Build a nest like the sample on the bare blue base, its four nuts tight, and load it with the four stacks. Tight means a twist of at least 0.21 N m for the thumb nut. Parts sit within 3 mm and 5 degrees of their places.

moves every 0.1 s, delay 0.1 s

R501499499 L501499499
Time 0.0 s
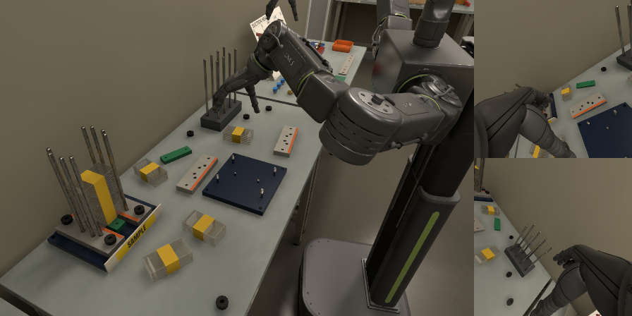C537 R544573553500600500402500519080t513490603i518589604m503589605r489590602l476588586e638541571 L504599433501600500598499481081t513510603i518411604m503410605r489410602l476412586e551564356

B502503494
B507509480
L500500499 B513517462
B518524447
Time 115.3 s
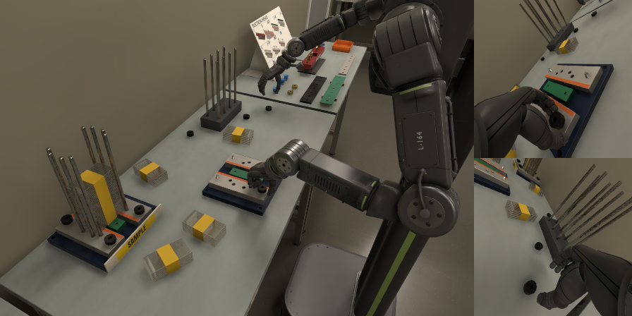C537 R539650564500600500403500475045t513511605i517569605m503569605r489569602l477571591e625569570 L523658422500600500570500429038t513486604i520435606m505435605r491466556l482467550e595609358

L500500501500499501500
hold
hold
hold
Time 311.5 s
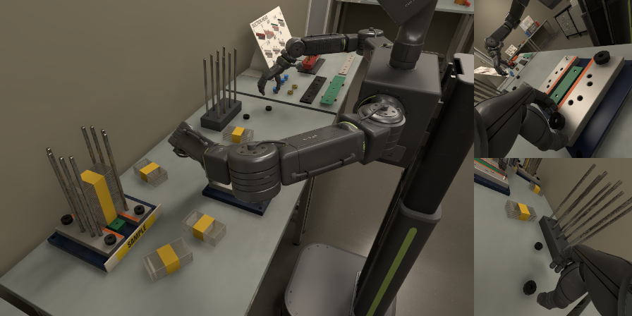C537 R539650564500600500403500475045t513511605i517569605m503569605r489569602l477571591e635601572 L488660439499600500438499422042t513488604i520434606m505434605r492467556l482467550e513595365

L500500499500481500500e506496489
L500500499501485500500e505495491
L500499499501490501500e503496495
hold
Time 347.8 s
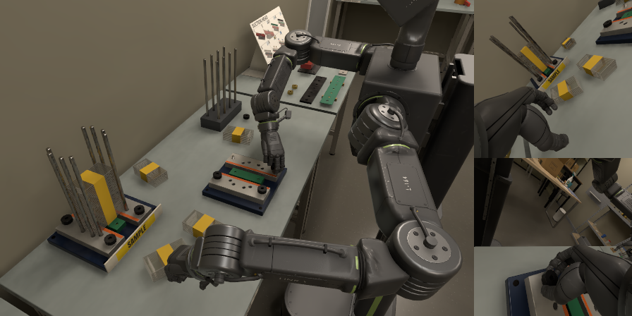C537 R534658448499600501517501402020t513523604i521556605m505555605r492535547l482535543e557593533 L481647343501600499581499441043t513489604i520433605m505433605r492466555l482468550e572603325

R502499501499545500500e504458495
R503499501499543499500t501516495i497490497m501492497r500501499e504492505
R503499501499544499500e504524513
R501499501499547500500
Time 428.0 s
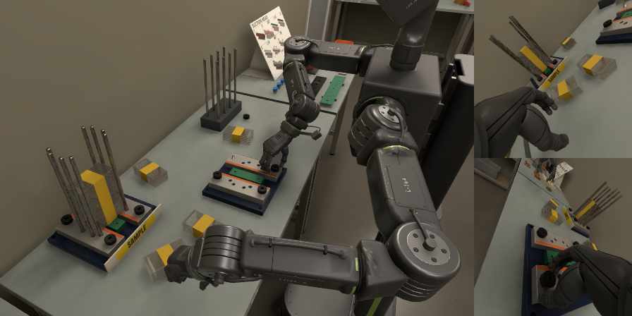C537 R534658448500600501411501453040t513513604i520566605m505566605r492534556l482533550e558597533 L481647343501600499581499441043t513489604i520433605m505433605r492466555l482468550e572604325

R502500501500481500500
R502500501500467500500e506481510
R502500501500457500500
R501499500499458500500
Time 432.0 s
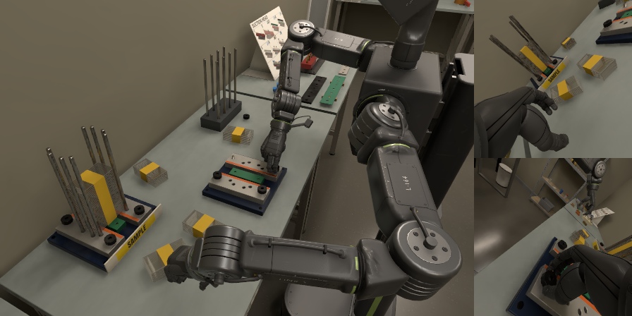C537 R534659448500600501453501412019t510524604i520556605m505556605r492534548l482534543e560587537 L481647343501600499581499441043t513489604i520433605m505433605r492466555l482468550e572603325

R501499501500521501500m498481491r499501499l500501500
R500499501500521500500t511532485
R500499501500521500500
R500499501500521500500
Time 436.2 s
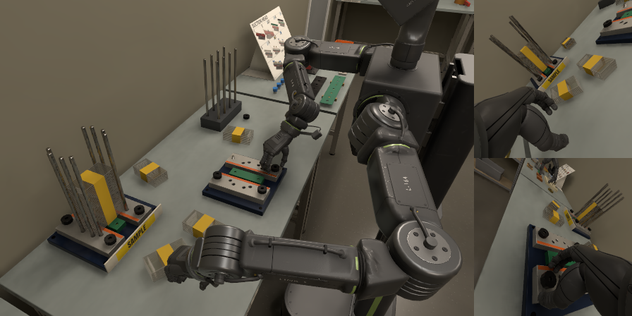C537 R534659448500600501414501449042t512512604i520567605m506567606r492534555l482533550e558597534 L481647343501600499581499441043t513489604i520433605m505433605r492466555l482468550e572604325

R501500501500458500500
R501499501500458500500
R500499501499464500500
R500498500499472500500e499481495
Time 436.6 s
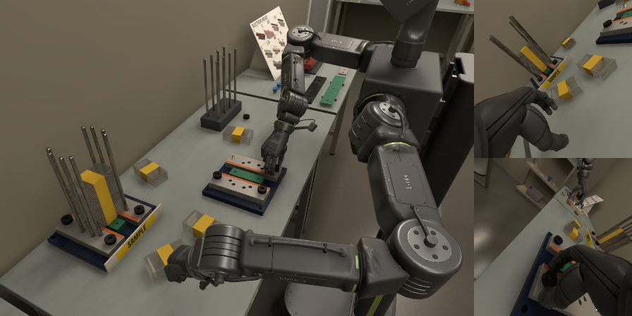C537 R534659448500600502446502416042t512512604i520567605m506567606r492534555l482533550e560588536 L481647343501600499581499441043t513489604i520433605m505433605r492466555l482468550e572603325

R500498500499479500500e500498499
R501498499499483500500
R502499500499489500500
hold
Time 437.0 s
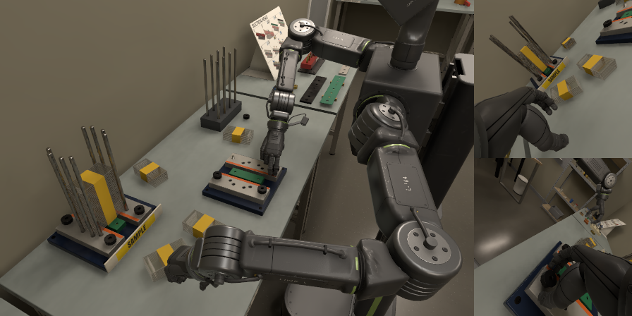C537 R534659448499600501472501404042t512512604i520567605m506567606r492534555l482533550e560585535 L481647343501600499581499441043t513489604i520433605m505433605r492466555l482468550e572604325

hold
hold
hold
R502499500t500505500i500495500m500494500
R503499500
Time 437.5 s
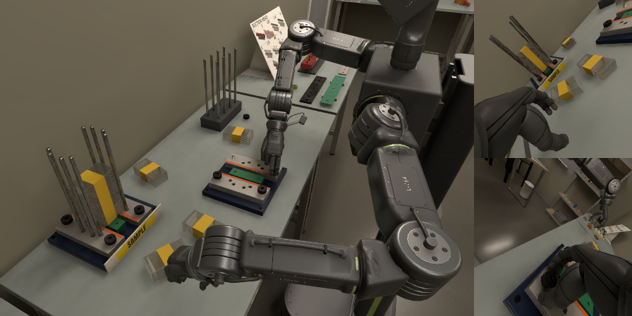C537 R534659448500600500477500403041t512512604i520567605m506566606r492534555l482533550e560586536 L481647343501600499581499441043t513489604i520433605m505433605r492466555l482468550e572604325

Ri500495500
Rt501504500i499498500m500497499
Rt501513498i499494499m499494498r500500498l500500498
Rt500501500i500499500m500499500r500500501l501500500
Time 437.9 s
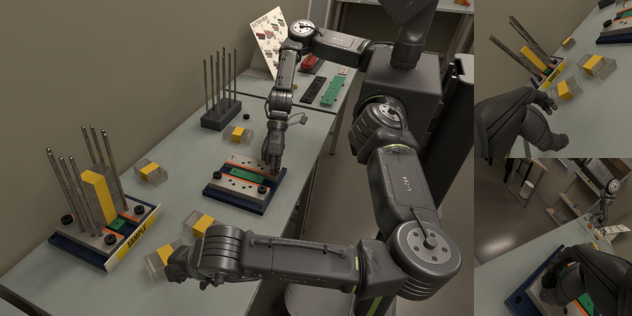C537 R535659448500600500477500403030t513518604i520561605m506560605r492534555l482533550e560585536 L481647343501600499581499441043t513489604i520433605m505433605r492466555l482468550e572604325

Rm500502500r500500501
Rt500496501m500503501r500500501l500500501
Rt500498500
Rt500502500i500497500m500498500
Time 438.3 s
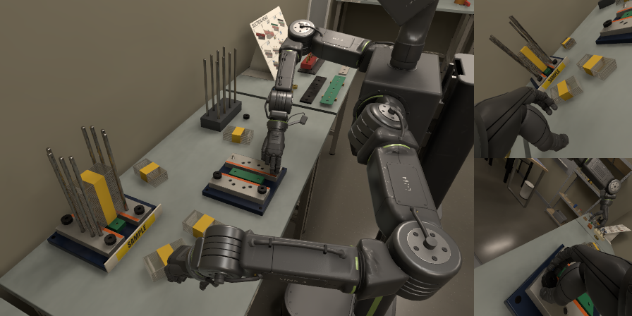C537 R535659448500600500477500403030t513518605i520560605m505561605r492534556l482533550e560585536 L481647343501600499581499441043t513489604i520433605m505433605r492466555l482468550e572604325

Rt500506500i500495500m500495500
Ri500495500m500495500
Rt500502500i500495500m500495500
Rt500507498i499497499m500497498
Rt502520493i498492497m500491496r500500498l500500498
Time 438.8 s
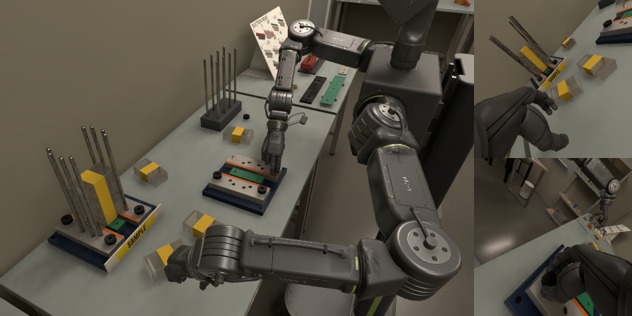C537 R535659448500600500477500403022t513521605i520555606m505557606r492534555l482533550e560585536 L481647343501600499581499441043t513489604i520433605m505433605r492466555l482468550e572604325

Rt504532486i498486495m499486493
Rt504534484i498484494m499484493r500500497l501500498
Rt504533485m499483493l501501498
Rt503529488i498485495m500485494r500500498
Rt503526490i498487496m500487495r500500498l500500498
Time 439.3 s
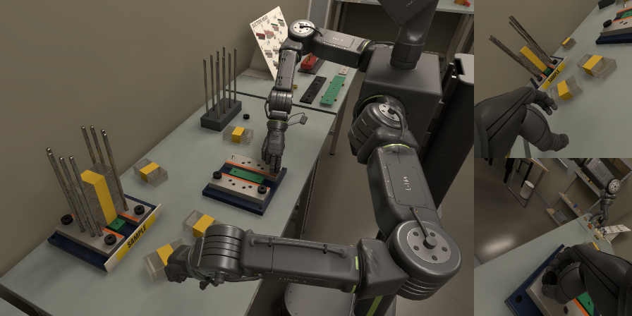C537 R535659448500600500477500403019t512523604i520554605m504556605r492534552l483534547e560586536 L481647343501600499581499441043t513489604i520433605m505433605r492466555l482468550e572604325

Rt503525491i498489497m500488496r500500498l500500498
Rr500500498
Rt503526490i498488496m500488495r500500498l500500498
R501500500500501500500t503524491i498489496m500489495r500501498
R501500500500507500500t503522492i498490497r500501498l500501498e500504501
R501500500500513500500t503523492e501510504
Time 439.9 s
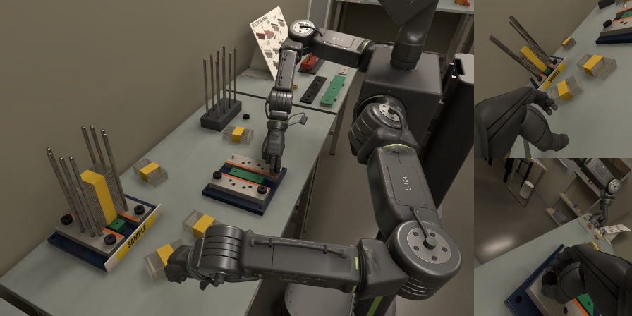C537 R535659448500600500476500403019t512523604i520554605m504556605r492534549l482534544e560585536 L481647343501600499581499441043t513489604i520433605m505433605r492466555l482468550e572604325

R501499500500518500500t503525491i498489497r500501499e502512505
R501499500500520500500i498489496m500488495
R501500500500521500500
R500500500500521501500
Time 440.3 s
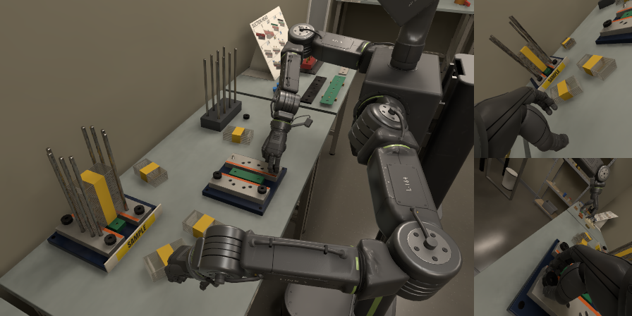C537 R535659448500600501457501410019t509523604i520553605m505557605r492535548l482535543e560589537 L481647343501600499581499441043t513489604i520433605m505433605r492466555l482468550e572604325

R500500501500521501500t509525491r500501499
R499500501500520501500
R499500501500514500500
R499500502500508500500t509526490m500486494
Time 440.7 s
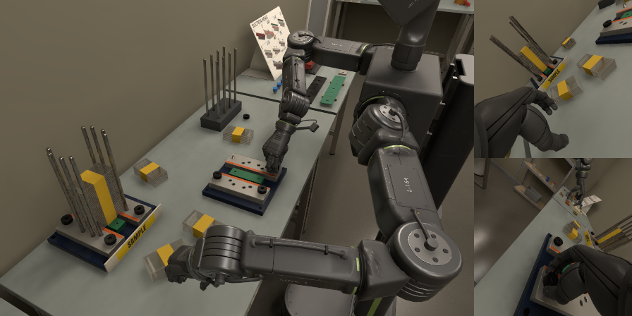C537 R535659447500600501437500422019t509523604i520552604m505557605r492536547l482535543e560594538 L482647343500600499581499441043t513489604i520433605m505433605r492466555l482468550e572604325

hold
hold
hold
R499500502500508500500
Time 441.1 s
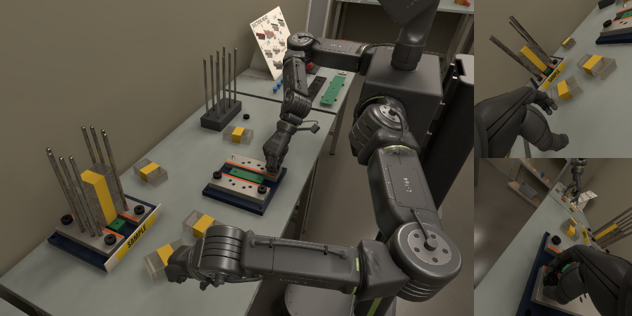C537 R535659447500600500434500425018t509523604i521552604m506557605r492536547l482535543e560596538 L481647343501600499581499441043t513489604i520433605m505433605r492466555l482468550e572604325

R498500502500515500500t511526490
R498500502500514500500
hold
R499500502
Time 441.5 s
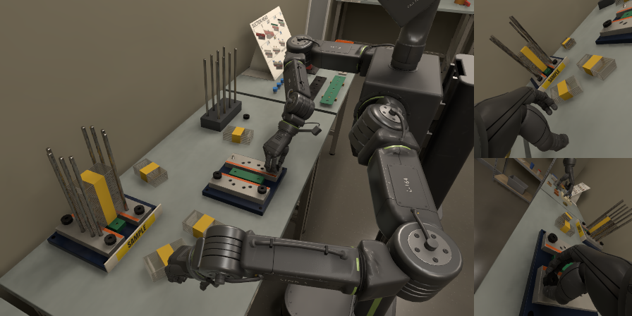C537 R535659447500600500425500433019t509523604i521552604m507557605r492536547l482535543e560598537 L482647343500600499581499441043t513489604i520433605m505433605r492466555l482468550e572604325

hold
Rt512526489
hold
hold
R498500503501508500500t503524490i498491497m498484493
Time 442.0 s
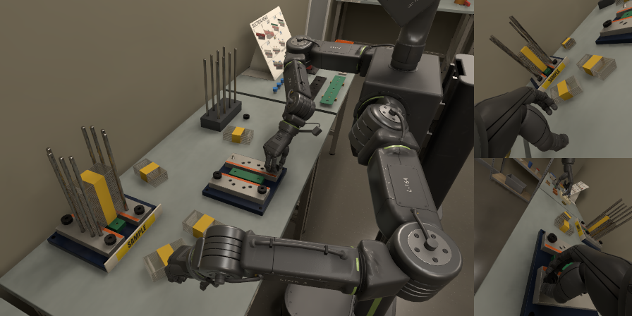C537 R535659447500600500425500434016t518526604i520551604m507557605r492536547l482535543e560598537 L482647343501600499581499441043t513489604i520433605m505433605r492466555l482468550e572604325

R498500505501514500500t493516493i498492497m498487495
R500499506500513500500t492507498i498491497m498487495
Rt492505499i499493498m499488496
Rt492502500i500494498m499489496
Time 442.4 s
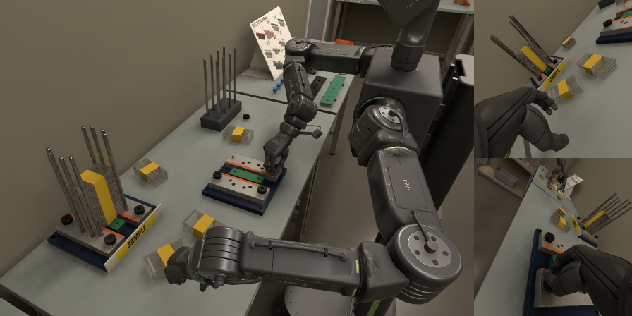C537 R535659446500600500418500442000t523542598i519549603m506555605r492536547l482535543e559600535 L481647343501600499581499441043t513489604i520433605m505433605r492466555l482468550e572604325

Rt492498501i500497499m499491497
Rt491494503i500499500m499493498
Rt490491504i499500500m499495498
Rt490489505i500501501m500496499
R500501507501501500500t490488505i500502501m500497499r500499502l500500501
R500501506501506500500t489487504r500499503l500499502
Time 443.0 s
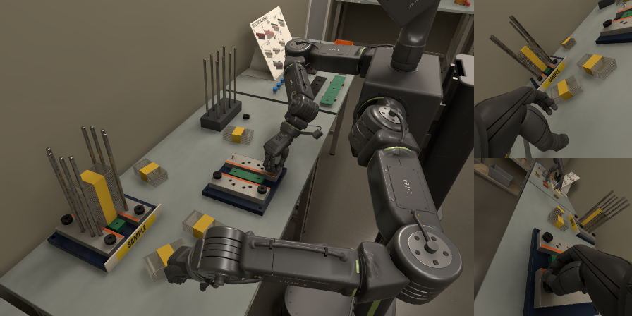C537 R535658446500600500417500444000t524541599i519550604m505555606r492536547l482535543e559601535 L481647343501600499581499441043t513489604i520433605m505433605r492466555l482468550e572604325

R500501506501511500500t489487504i500502500r500499504l500499503
R501501506501510500500t488486504m499497499l501499503
Rm499498499r500499503l501499503
hold
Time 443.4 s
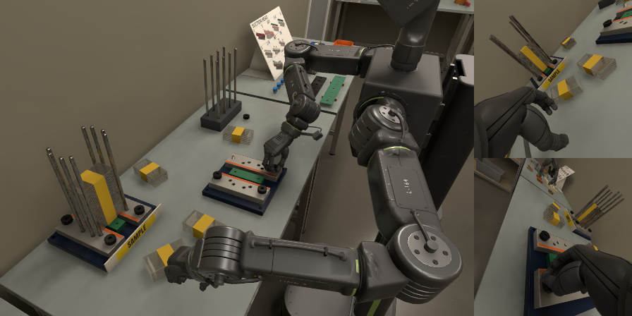C537 R534658446500600500412500452002t525539600i520552605m506555606r492535551l482534546e559602534 L481647343501600499581499441043t513489604i520433605m505433605r492466555l482468550e572604325

Rt489491504i500498500m500496499l500500501
Rt489495502i500497499m500494498r500500499l500501499
Rt489496502i500496499r500500498l500500498
Rm500494498l500500498
Rt489493503r500500498l500500498
Ri499498500m500495499
Rt488491504i499499500r499501499
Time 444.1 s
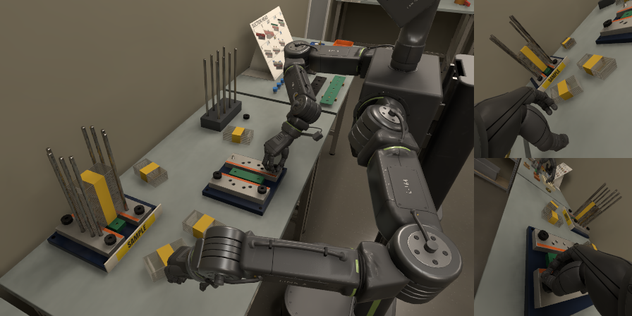C537 R534658446500600500411500454001t525539600i520551605m506555606r492534550l482533545e558602534 L481647343501600499581499441043t513489604i520433605m505433605r492466555l482468550e572604325

Rm500496499r499501500l500501501
Rt488490504i500499500r500500501l500500501
Rt488489504i501500500m500497499r500500502l500500502
Rr500499502
Rr500500502l500500502
Rt491488504i499500500
Rt491485504i499504500m500501499r500500502
Rt490478504i500510500m500507499l500500501
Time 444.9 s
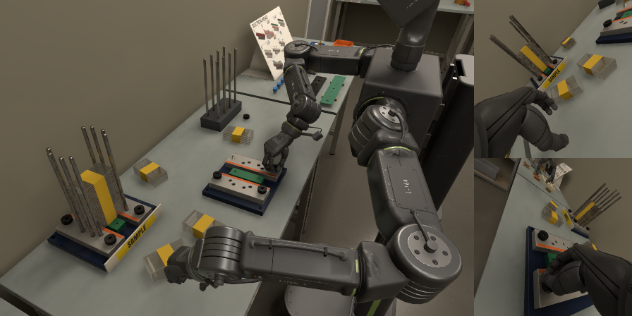C537 R534658446500600500411500454002t525538600i520552605m506555606r492534553l482534548e558602534 L481647343501600499581499441043t513489604i520433605m505433605r492466555l482468550e572604325

R502502505t491474504i501514500m499511499r500499502l500500501
Rt489472505i500511500r500500502l500499502
Rt486469504
Rt489487500r500500501
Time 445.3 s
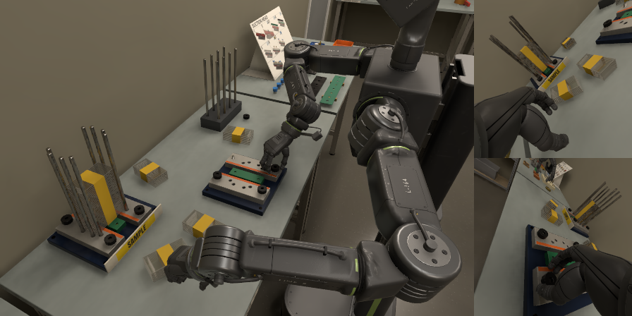C537 R534659448500600500411500454037t518515605i520565605m505565605r492534555l482533549e559602534 L481647343501600499581499441043t513489604i520433605m505433605r492466555l482468550e572604325

Rt496499500i500501500
Rt499504500
hold
Rt501502500
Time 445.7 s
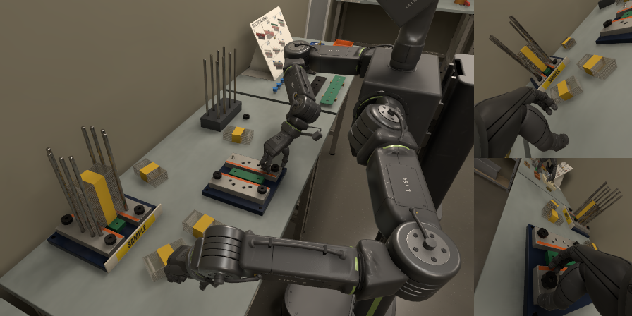C537 R534659448500600501411500454043t512510605i520566605m505566605r492534556l482533550e558602534 L481647343501600499581499441043t513489604i520433605m505433605r492466555l482468550e572604325

hold
Rt501501500
hold
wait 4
R501500500500491500500e501492503
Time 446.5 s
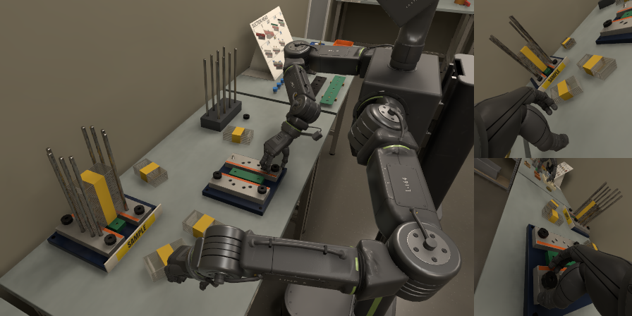C537 R534659448500600501411500454042t513512605i520567605m505566605r492534556l482533550e558602534 L481647343501600499581499441043t513489604i520433605m505433605r492466555l482468550e572604325

R501500500500480500500
R501500500500466500500
R502500501500456500500
R502499501500449500500
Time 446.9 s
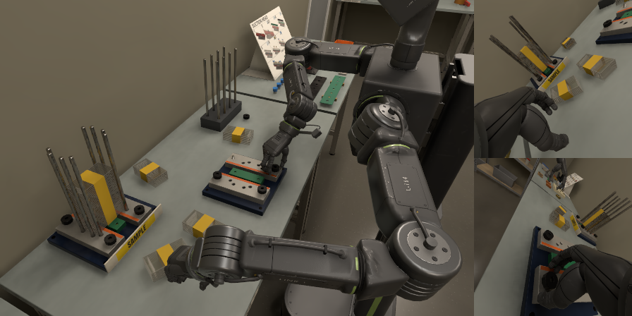C537 R534659447500600501422501437042t513512605i520567605m505566605r492534556l482533550e559598536 L481647343501600499581499441043t513489604i520433605m505433605r492466555l482468550e572604325

R501498502499449500500
R500497500498456500500
R499497500498465500500
R499498500498474500500
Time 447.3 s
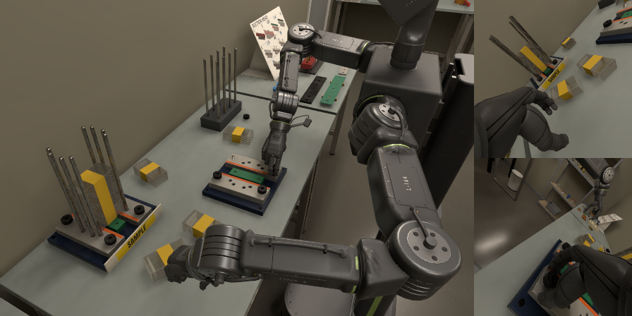C537 R535659448500600502470502405042t513512605i520567605m505566605r492534556l482533550e560587536 L481647343501600499581499441043t513489604i520433605m505433605r492466555l482468550e572604325

R499499501499480500500
R500499502499487500500
hold
hold
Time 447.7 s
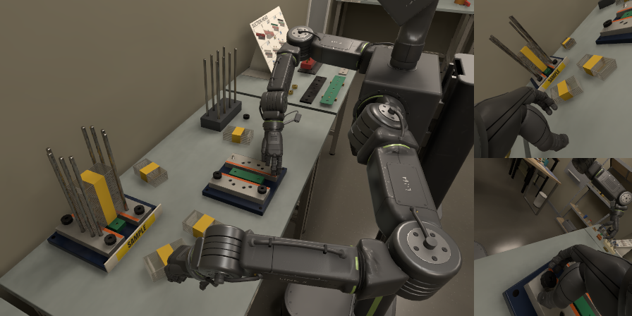C537 R534659448500600500496500400042t513512605i520567605m505566605r492534556l482533550e560591536 L481647343501600499581499441043t513489604i520433605m505433605r492466555l482468550e572604325

R501500500
hold
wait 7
Rt500505500i500495500m500496500
hold
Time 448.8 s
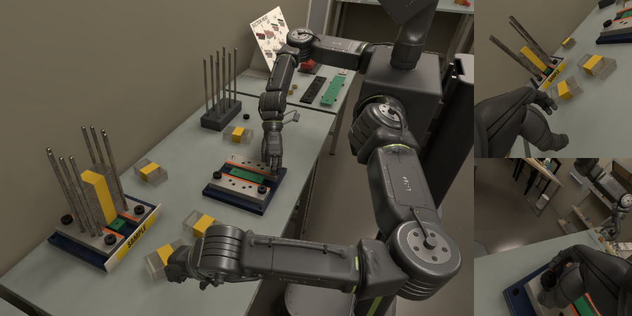C537 R534659448500600500498500400042t513512605i520567605m505566605r492534556l482533550e560592536 L481647343501600499581499441043t513489604i520433605m505433605r492466555l482468550e572604325

Rt500505500i500495500m500496500
Rt500504500i500495500m500496500
Rt500504500i500495500m500496501
Rt500504500i500495500m500496500
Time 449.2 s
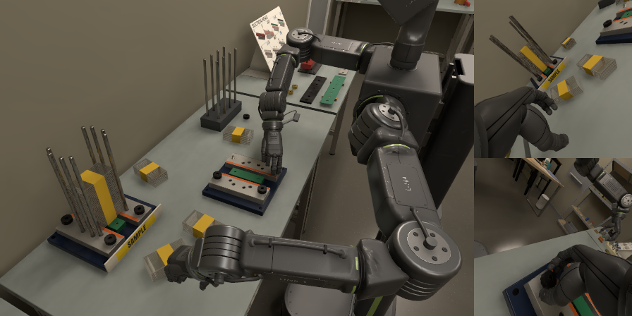C537 R534659448500600500498500400031t513517605i520561605m505562605r492534556l482533550e560592536 L481647343501600499581499441043t513489604i520433605m505433605r492466555l482468550e572604325

Rt500504500i500495500m501495500
Rt500505500i500494500m501495500
Rt499500500i500499500m500495500
Rt500507498i499495499m500497499
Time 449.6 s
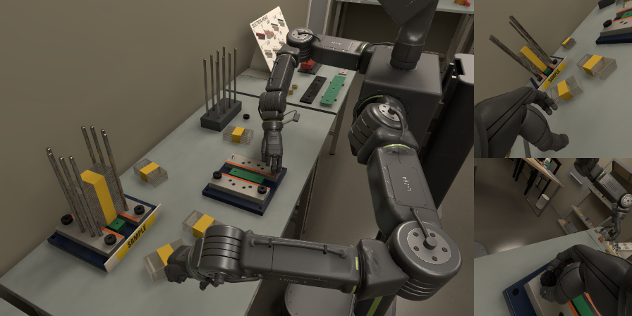C537 R534659448500600500498500400023t513520605i520556606m506556606r492534556l482533550e560592536 L481647343501600499581499441043t513489604i520433605m505433605r492466555l482468550e572604325

Rt502521493i498489496m499492496r500500498l501500498
Rt503531487i498484494m499487493
Rt502525491i498487495m499490495r500500497
Rt502525491i498485495m500489496l501500498
Rt502527490i497484495m500488496r500500498
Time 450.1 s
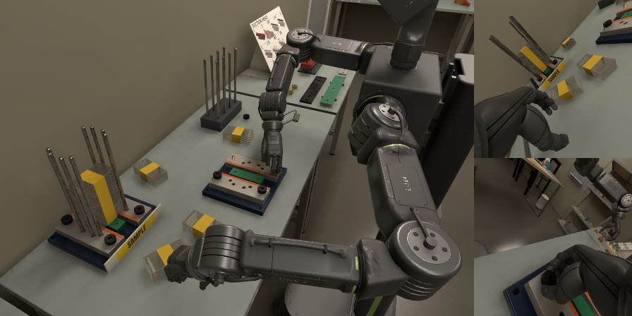C537 R534659448500600500498500400020t513523604i520555605m504555604r492534553l483533548e560592536 L481647343501600499581499441043t513489604i520433605m505433605r492466555l482468550e572604325

Rm500488495r500500498l500500498
Rt503530488i497483494m500487494r500500498l500500498
Rt503530487r500500498
R501499500500504500500t503531487r500500498l500500498
R501499500500509500500t503532486i497482493m500486494r500500498e499486497
R501499500500514500500r500501498l500501499e499480496
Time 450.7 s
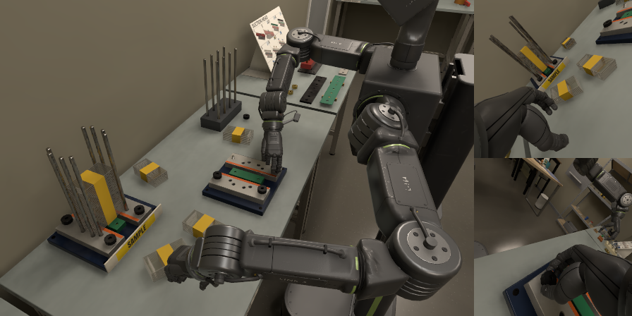C537 R534659448500600500495500400019t513523604i520555606m505554605r492533550l482533544e560592536 L481647343501600499581499441043t513489604i520433605m505433605r492466555l482468550e572604325

R501499501500517501500t503533485i497481493m500486493e500482497
R501499501500518501500m500485493e501492500
R500499501500518500500t506533485m499485493r500501499l500501499e501499502
R500500501500519500500e501503502
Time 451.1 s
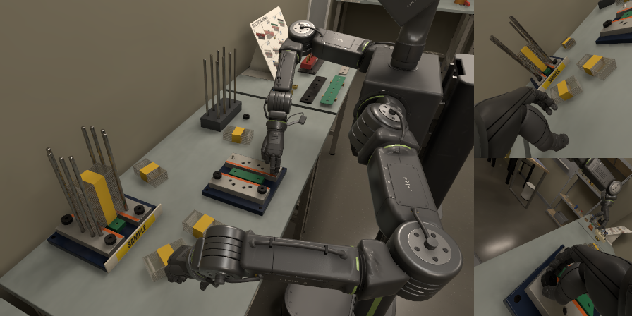C537 R534659448499600500476500403019t509523604i519554605m506555605r492534548l482534544e560586536 L481647343501600499581499441043t513489604i520433605m505433605r492466555l482468550e572604325

R500500501501519500500
R499499501500516501500t510533484m499484492r499501499l500501500
hold
Rt514533484i498483493
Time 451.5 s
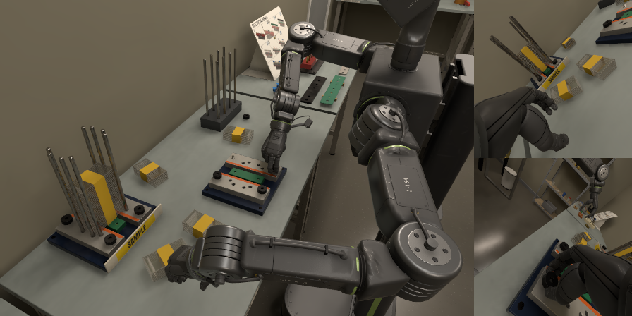C537 R535659447500600500458500409018t506523604i520553605m504555605r491535547l482535543e560587536 L481647343500600499581499441043t513489604i520433605m505433605r492466555l482468550e572604325

hold
hold
Rt514533484
Ri494482492
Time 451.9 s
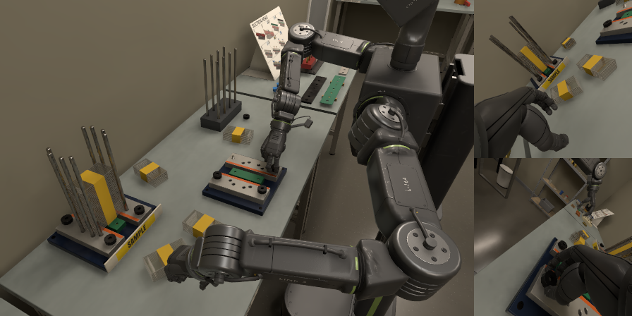C537 R534659448500600500456500410017t508524603i523553605m503554604r491536547l482535543e560588537 L481647343501600499581499441043t513489604i520433605m505433605r492466555l482468550e572604325

hold
Rt514533485i495481492
Rt514533484m502487494
R502499500501504500500
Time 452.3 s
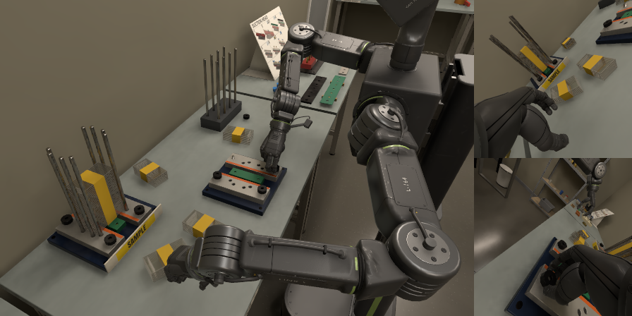C537 R534659448499600500456500410017t510524604i520555605m503552604r491536547l482535543e560588537 L481647343501600499581499441043t513489604i520433605m505433605r492466555l482468550e572604325

R503499500500509500500
R504499499500511500500i495479491
R504499499500508500500
hold
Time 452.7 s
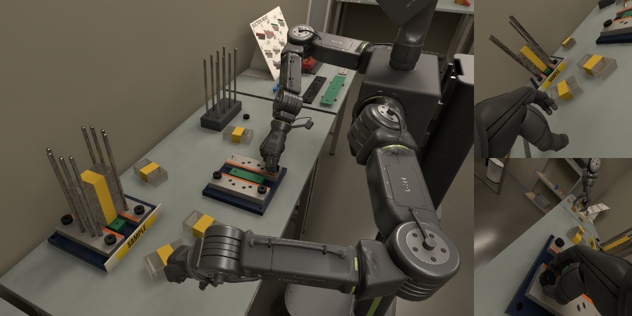C537 R533659448500600501448500414017t510524604i520555605m506552604r491536547l482535543e560590537 L481647343501600499581499441043t513489604i520433605m505433605r492466555l482468550e573604325

R503499500
Rt514533483
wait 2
Rt508518495i499489497m499494498
Rt499500500i500499500m500499500
Rt500499500i500501500m500501500
Rt501499500i499502500m501501500
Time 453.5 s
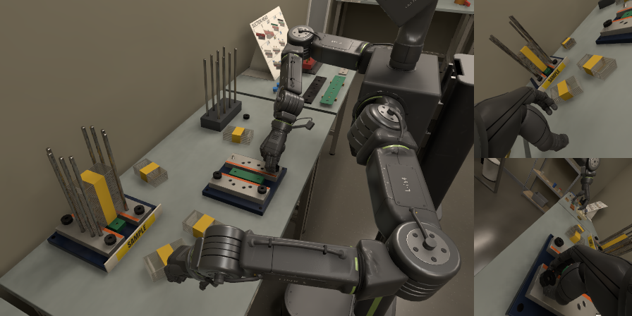C537 R533659448500600501447500415019t509523604i519556606m505553605r491536547l482535543e560590537 L481647343501600499581499441043t513489604i520433605m505433605r492466555l482468550e573604325

Rt502499500i499502500m500502500
Rt502498500i500502500m500502500
Rt503491500i500508500m500509500r500500502l500498502
R502500500t503490500i501510499m500514500r500499503l500499502
